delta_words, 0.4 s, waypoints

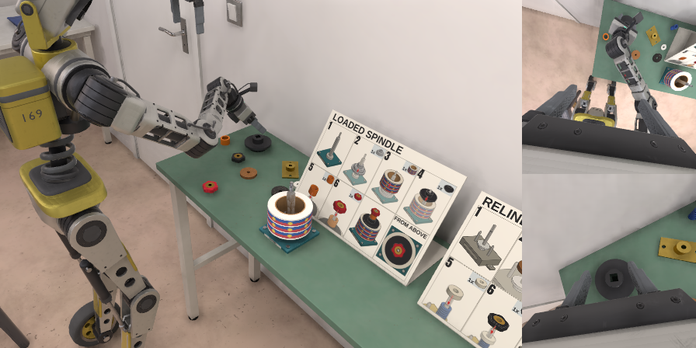R -7 803 1412, 59 77 27, 41 1 -91, 66. L -201 422 1306, 0 100 0, 63 0 -78, 110. Base. Camera 893, 0 58 81, 100 0 0

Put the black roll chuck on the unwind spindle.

R down 48 near 4 tipnear 1 L right 0
